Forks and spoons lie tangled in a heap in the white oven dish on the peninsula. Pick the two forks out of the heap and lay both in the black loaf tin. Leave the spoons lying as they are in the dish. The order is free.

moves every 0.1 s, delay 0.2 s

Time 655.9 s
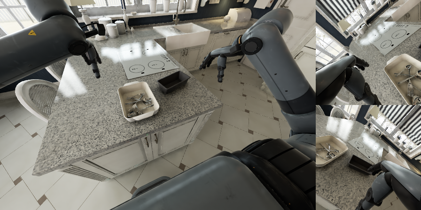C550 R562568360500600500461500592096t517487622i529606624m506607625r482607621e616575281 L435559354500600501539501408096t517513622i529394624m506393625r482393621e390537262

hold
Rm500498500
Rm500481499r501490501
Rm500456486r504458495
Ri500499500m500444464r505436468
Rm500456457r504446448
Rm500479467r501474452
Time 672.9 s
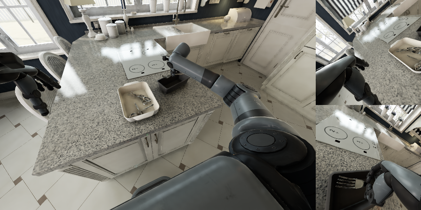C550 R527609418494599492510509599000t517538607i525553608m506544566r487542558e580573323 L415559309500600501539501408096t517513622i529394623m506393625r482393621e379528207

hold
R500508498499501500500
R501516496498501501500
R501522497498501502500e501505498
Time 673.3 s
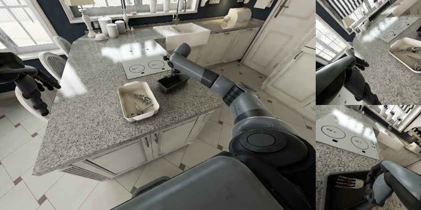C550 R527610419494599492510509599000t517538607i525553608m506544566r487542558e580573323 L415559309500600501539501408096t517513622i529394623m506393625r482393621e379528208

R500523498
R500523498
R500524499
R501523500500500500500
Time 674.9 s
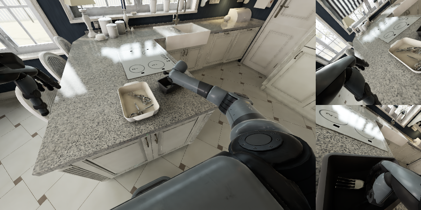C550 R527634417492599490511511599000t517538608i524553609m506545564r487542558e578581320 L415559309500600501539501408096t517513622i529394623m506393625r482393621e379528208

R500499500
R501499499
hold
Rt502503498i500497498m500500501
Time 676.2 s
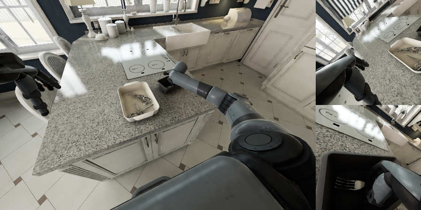C550 R527635417492599490511511599000t517537608i525554609m506545565r487542557e578582320 L415559309500600501539501408096t517513622i529394623m506393625r482393621e379528208

Ri500507500m500499505r500499505
Rm500500506r500498506
Rm500500506r500498507
Rm500500505r500499505
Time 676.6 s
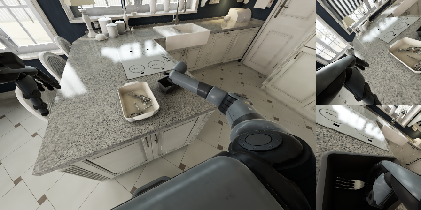C550 R527635417492599490511511599004t517532608i525561609m506544567r487541560e578582320 L415559309500600501539501408096t517513622i529394623m506393625r482393621e379528208

Rm500499504
Rr500500502
hold
R500499500m500500501
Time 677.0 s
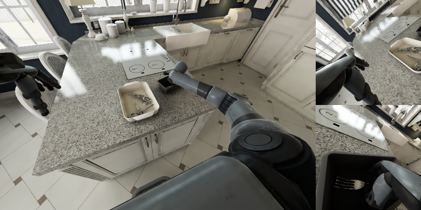C550 R527635417492599490511511599006t517531608i525562609m506544574r487540566e578582320 L415559309500600501539501408096t517513622i529394623m506393625r482393621e379528208

R500495500
R500489500
R500482500
R499476500
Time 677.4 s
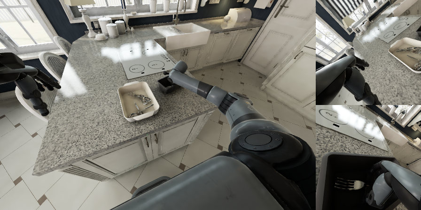C550 R527633417492599490511511599006t517531608i525563609m506544575r487540566e578581321 L415559309500600501539501408096t517513622i529394623m506393625r482393621e379528207

R499468500
R499461500
R499459500500498500500
R496462497499496499500
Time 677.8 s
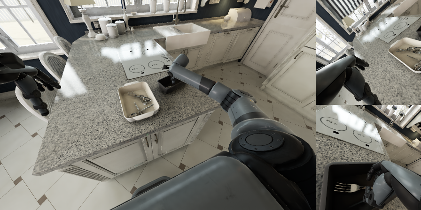C550 R527619417492599490511511599005t517531608i525563609m506544575r487540566e580577322 L415559309500600501539501408096t517513622i529394623m506393625r482393621e379528207

R492473492500491499500
R487486487500486499500
R485494485501483498500
R484496485501482498500e507495498
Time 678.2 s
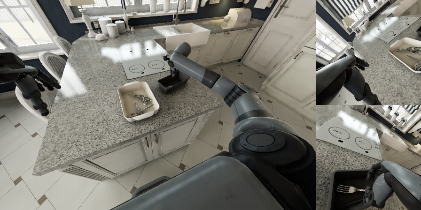C550 R524608414495599489498511599005t517531608i525563609m506544575r487540566e582573322 L415559309500600501539501408096t517513622i529394623m506393625r482393621e379528208

R483498484501482498500
R483497484501483498500
R483498483500483498500
R483497484500482498500
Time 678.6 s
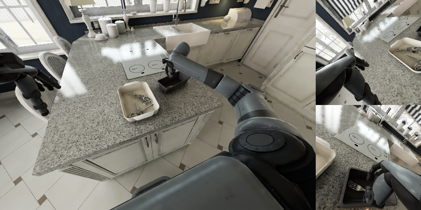C550 R517606407501600491472509596006t517531608i525563609m506544575r487540566e584572321 L415559309500600501539501408096t517513622i529394623m506393625r482393621e379528208

R483498484501482498500
R484498484501482498500
R484498484501482498500
R484497484501482498500
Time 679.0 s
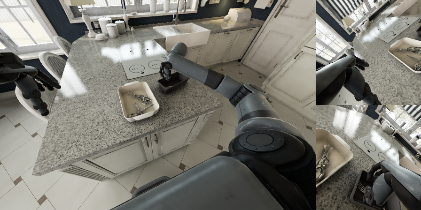C550 R510606400507600493448509585006t517531608i525563609m506544575r487540566e585571321 L415559309500600501539501408096t517513622i529394623m506393625r482393621e379528208

R483498483500482498500
R482499482500483498500
R480501480501483498500
R478504477501482498500
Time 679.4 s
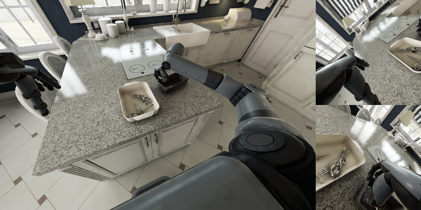C550 R504605394511599497430510571006t517531608i525563609m506544575r487540566e585571321 L415559309500600501539501408096t517513622i529394623m506393625r482393621e379528208

R475508474501482499500
R472511472500483499500
R472514472500484498500
R473514473501485498500
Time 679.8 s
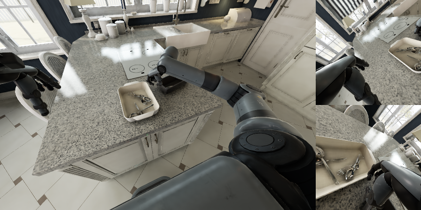C549 R493608382514599502413511547006t517531608i525563609m506544575r487540566e582573322 L415559309500600501539501408096t517513622i529394623m506393625r482393621e379528208

R478511477501488499500
R483508483500491499500
R491504491500495500500
R497501497500498500500
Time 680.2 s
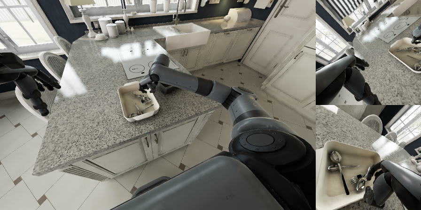C550 R484613373516599506406513532006t517531608i525563609m506544575r487540566e579576323 L415559309500600501539501408096t517513622i529394623m506393625r482393621e379528208

hold
hold
Rt501500500
Rt510504502i501509505m500500505r500500501
Rt533519501i503530510m500508528r500498513
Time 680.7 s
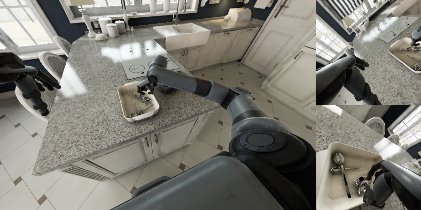C550 R483613371516598507405514529006t517531608i525563609m506544575r487540566e578576323 L415559309500600501539501408096t517513622i529394623m506393625r482393621e379528208

Rt546537491i506563500m500548549r499522544
Rt540552476i507566486m500593533r495571549
Rt514556466i505546482m500596504r491601519
R500500500t495541472i502518488m500564481
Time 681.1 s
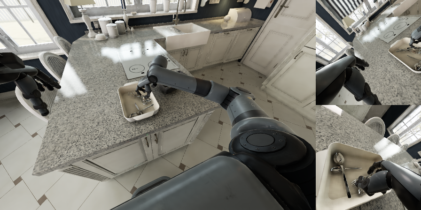C550 R483613371516598507405514529023t564562602i531619614m506584625r486557610e578576323 L415559309500600501539501408096t517513622i529394623m506393625r482393621e379528208

Rt491519487i501505495m500523485
Rt492504499i499494506m500500499r499509493
Rt495488508i496466522m500467516r502481512
Rt489474511i493434526m500417506r506435515
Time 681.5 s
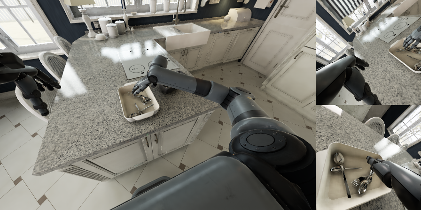C550 R483613372516598507405514529025t562600576i533637602m506647608r479639602e578576323 L415559309500600501539501408096t517513622i529394623m506393625r482393621e379528208

Rt479461509i492424517m500407473r508407483
Rt467454498i494439502m500434455r506425456
Rt475468495i497466495m500474463r502463450
Rt485482495i499487497
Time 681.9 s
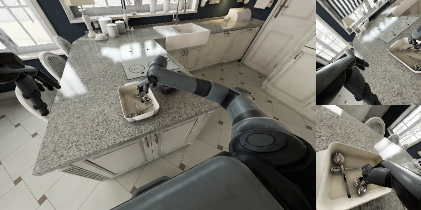C550 R483613372516598507405514529000t541565587i525562628m506550593r487548595e578576323 L415559309500600501539501408096t517513622i529394623m506393625r482393621e379528208

Rt491495494i500502501m500498493
R500501500t491498496i501508503m500499495
R501507500t491498494i501508503
R503515501t491498495
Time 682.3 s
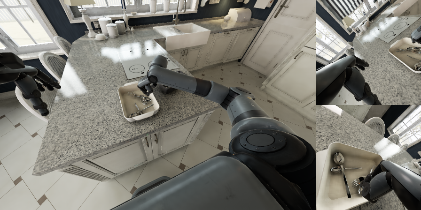C550 R483613372516598507405514529000t534548587i523538620m506544576r487541567e578576323 L415559309500600501539501408096t517513622i529394623m506393625r482393621e379528208

R504521501
R504525501i501508504
R504524501
R503520501
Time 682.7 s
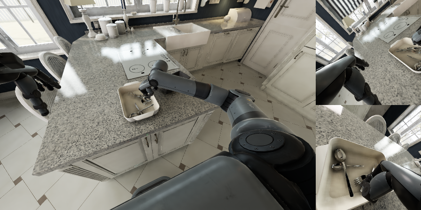C550 R484622372516598506405514529000t534548587i523536618m506544575r487540567e578579321 L415559309500600501539501408096t517513622i529394623m506393625r482393621e379528208

R502516500t492498495
R501514499t492498496i501507504
R500514499t492498495e500502499
R499513499t491498496i500506503
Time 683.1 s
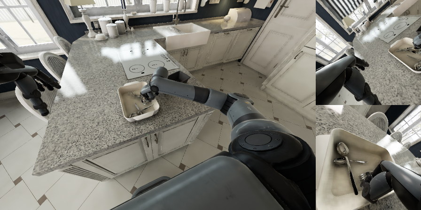C550 R485629372516598506405513529000t534547586i523536619m506544575r487540567e579582320 L415559309500600501539501408096t517513622i529394623m506393625r482393621e379528208

R495507497i500505502
R490503493t492499497
R486499491t492499496
R484499489t492499497i501507503
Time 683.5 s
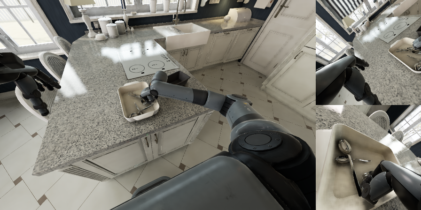C550 R483633371516599506405514529000t534545586i523536619m506544575r487540567e578583320 L415559309500600501539501408096t517513622i529394623m506393625r482393621e379528207

R484500488t492500496
R484500489t492500497
R484499489t492500496
R485498490t492500497
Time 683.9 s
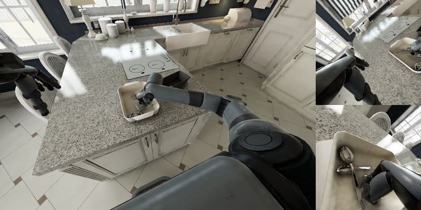C550 R476633366516598507405514529000t534544586i523535618m506544575r487540567e574585320 L415559309500600501539501408096t517513622i529394623m506393625r482393621e379528208

R489493492
R494487496500499501500
R496482502500497502500t492500496i501508504
R496481508499495503500t492500497
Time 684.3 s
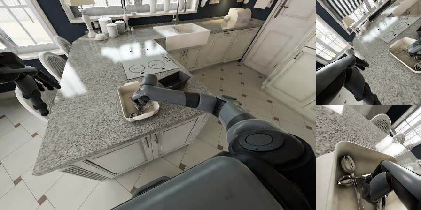C550 R471630363516599507405513529000t534544586i523535618m506544575r487540567e571585321 L415559309500600501539501408096t517513622i529394623m506393625r482393621e379528208

R493480514497491505500t492500496
R489480517496488506500t492500497i501508504
R487481518496487507500
R488483517496488507500
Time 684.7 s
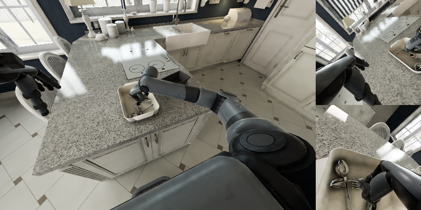C550 R468621368509600505402508516000t534544586i522535618m506544575r487540567e568581324 L415559309500600501539501408096t517513622i529394623m506393625r482393621e379528208

R491487513497491505500
R494491509498493503500
R497495504499496502500t492499496
Rt492499497
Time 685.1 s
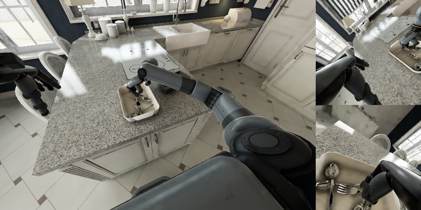C550 R463616373501600501400501501000t534545586i523535619m506544575r487540567e562579327 L415559309500600501539501408096t517513622i529394623m506393625r482393621e379528208

Rt492500497
Rt492499497
Rt492499496
Rt491499502i501515506
Rt493493518i502529509
Rt492473535i505556508
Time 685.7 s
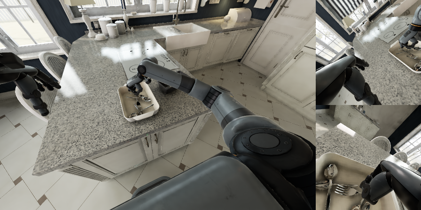C550 R463615373500600500400500500000t534545586i523536619m506544575r487540567e562578327 L415559309500600501539501408096t517513622i529394623m506393625r482393621e379528208

Rt485446536i505557505
Rt485442525i505550498
Rt490464504i503527495
Rt495485497
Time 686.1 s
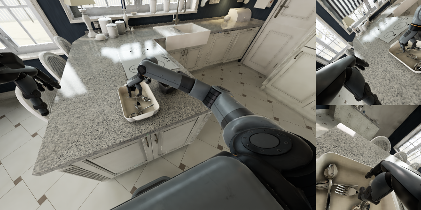C550 R463615373500600500400500500049t522503625i528593627m506544575r487540567e562579327 L415559309500600501539501408096t517513622i529394623m506393625r482393621e379528208

hold
hold
Rt499498500
hold
hold
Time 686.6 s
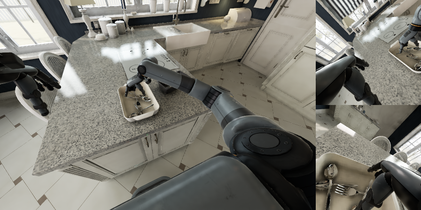C550 R463615373500600500400500500070t517488622i529605624m506544575r487540567e562579327 L415559309500600501539501408096t517513622i529394623m506393625r482393621e379528208

hold
R500507501499499497500t500505501i500496501
R501516502499498494500t500510502i499491501
R500524503500496492500t500515502i499489501
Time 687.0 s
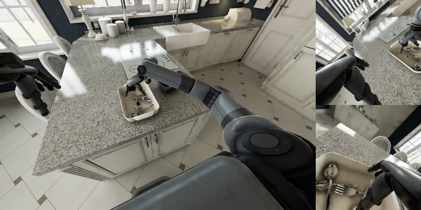C550 R463615374500600500400500500071t517487622i529605624m506544575r487540567e561578327 L415559309500600501539501408096t517513622i529394623m506393625r482393621e379528208

R501529504500496491500i499487498
R501527503500497492500i499488493
R500522503501498495500i499488488
R500518502t500501496i499489486
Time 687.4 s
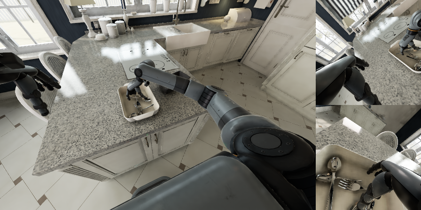C550 R464625375511599500401511495052t517500625i528593625m506544575r487540567e556579328 L415559309500600501539501408096t517513622i529394623m506393625r482393621e379528208

R500516501500499499500t500505492i499490490
R500509501t500511485i499489495
R499503501t500510490i499490499
Rt500501500i500498499
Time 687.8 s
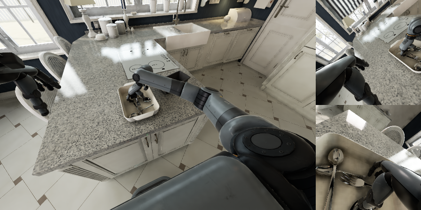C549 R464633376516599500401516493039t517504622i527577610m506544575r487540567e552580328 L415559309500600501539501408096t517513622i529394623m506393625r482393621e379528208

R500500500t500503502i500497499m500500498r500500498
Rt500504499i500496499r500500497
Rm500500497
Rt500504497r500500498
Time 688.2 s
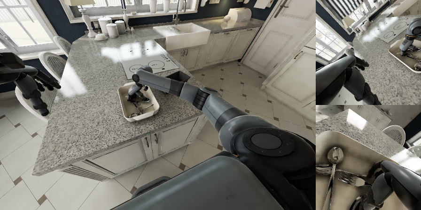C549 R464634376516599500402516493028t517512615i526569608m506544574r487541566e551581328 L415559309500600501539501408096t517513622i529394623m506393625r482393621e379528208

R500501500t500501498
R500502500t500501498i500499500m500500499r500500499
R500505500t500501498
R500506501
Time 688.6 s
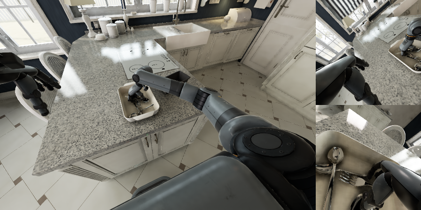C550 R464634376516599500401516493021t517517611i526565608m506544572r487541564e551581327 L415559309500600501539501408096t517513622i529394623m506393625r482393621e379528208

R500499500t500505497i499495500
hold
Rt500504498i500497500
Rt500504499i500499499
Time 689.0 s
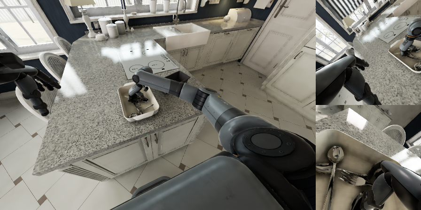C549 R464634376516599501402516493017t517519608i525562608m506544571r487540563e551581328 L415559309500600501539501408096t517513622i529394623m506393625r482393621e379528208

Rt500504499m500500499r500500499
Rt500504499
Rt500503500i500499500m500500499
Rt500503501i501505502m500500504r500500504
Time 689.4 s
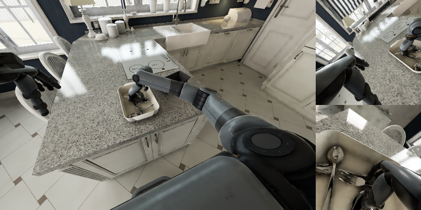C549 R464634376516599500401516493011t517524607i525560607m506544571r487540563e551581328 L415559309500600501539501408096t517513622i529394623m506393625r482393621e379528208

hold
Rt500499501i500498502m500500504
hold
hold
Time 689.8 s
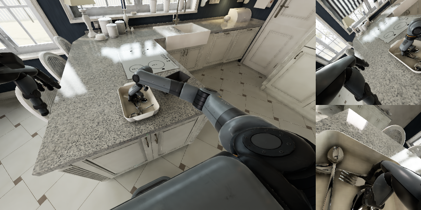C550 R464634376516599500401516493009t518528607i526564609m506544574r487540566e551581327 L415559309500600501539501408096t517513622i529394623m506393625r482393621e379528208

Ri500494500
Ri500494500
Ri500494500
Rt500501500i500499499
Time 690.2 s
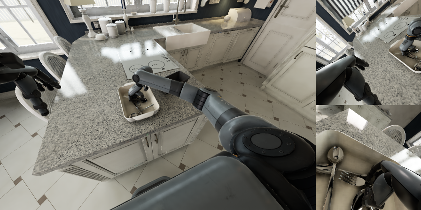C550 R464634376516599500401516493008t517526608i525557610m506544575r487540567e551581327 L415559309500600501539501408096t517513622i529394623m506393625r482393621e379528208

Rt500504499i500498498m500500499r500500499
Rt500504500i500497500m500500501r500499500
Rt500505500i500497500
Rt500501500i500499500m500500501r500500501
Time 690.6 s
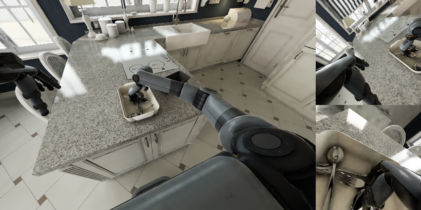C550 R464634376516599500401516493004t517528608i524553608m506544574r487540566e551581327 L415559309500600501539501408096t517513622i529394623m506393625r482393621e379528208

Rt500504499i500497498m500500497r500501498
Rr500500497
Rt501505498i500496498r500500497
Rm500500497r500500497
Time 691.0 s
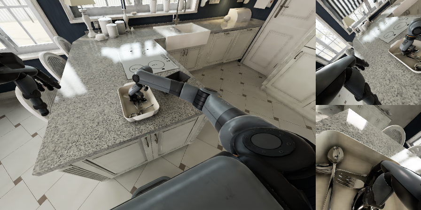C550 R464634376516599500401516493000t517530607i524550608m506544574r487540566e551581327 L415559309500600501539501408096t517513622i529394623m506393625r482393621e379528208

Rt501505499i500495498m500500497r500500497
Rm500500497r500500497
Rm500500497r500500497
Rt501505498i500495497m500500497r500500497
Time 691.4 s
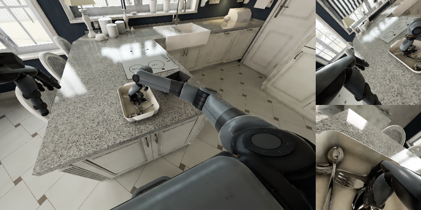C549 R464634376516599500401516493000t517531607i524550609m506544570r487540562e551581328 L415559309500600501539501408096t517513622i529394623m506393625r482393621e379528208

Rm500500497
Rm500500497r500501498
hold
Rm500501498r500501499
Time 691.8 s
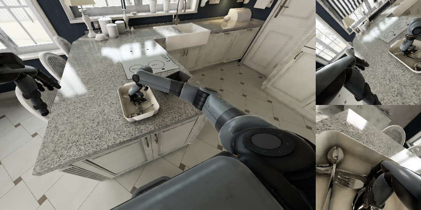C549 R464634376516599500401516493000t517531608i524550609m506544567r487540559e551581328 L415559309500600501539501408096t517513622i529394623m506393625r482393621e379528208

hold
Rm500501498r500501499
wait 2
Rt501503499i500497498
Rt500501500i500499500m500500501
Rt500499500i500501500
